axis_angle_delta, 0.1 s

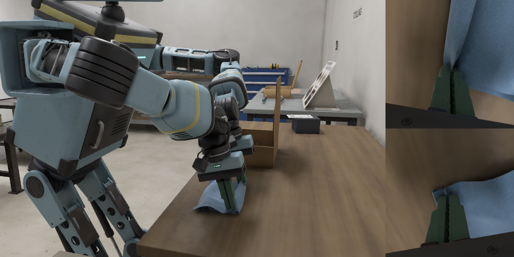R 497 -171 20, 26 0 -97, -97 0 -26, 2. L 497 -7 20, 26 0 -97, -97 0 -26, 3. Base. Camera 635 -877 378, -31 92 -23, 95 31 -1

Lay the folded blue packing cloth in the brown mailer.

right position: -0.2 0.0 0.7; rotation: 0.01 1.00 0.00 0.5; gripper: 0.3
left position: -0.2 -0.1 0.7; rotation: 0.30 -0.94 -0.18 0.1; gripper: 0.3
base: 0.0 0.0 0.0
